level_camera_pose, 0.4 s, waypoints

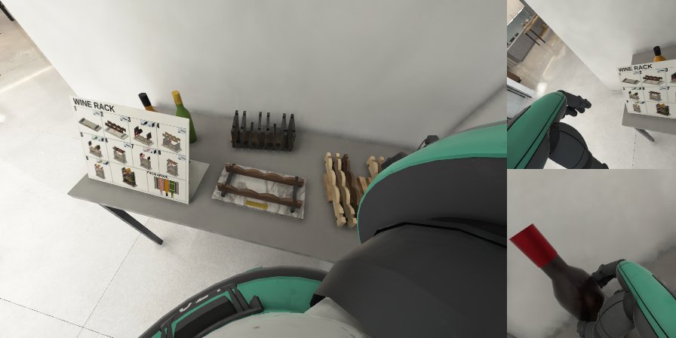R 678 502 385, 75 39 54, 59 -1 -81, 51, tips 12 15 124, 23 81 125, 6 82 125, -10 40 58, -21 40 53. L -525 86 172, 0 100 0, 45 0 -89, 96, tips 15 12 123, 21 -106 124, 4 -106 125, -13 -107 122, -28 -104 102. Base. Head -27 50. Camera 603, 2 80 60, 100 -3 0
R670626346575539554559499419051t500500500i500500500m500500500r500500500l500500500 L369522293500600500545500411096t500500500i500500500m500500500r500500500l500500500 B500500500 E500500

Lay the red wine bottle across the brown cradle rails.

R669619346575539554559499419036t507535490i499482497m499482496r500501498l500501498 L368522293500600500545500411096 E501500
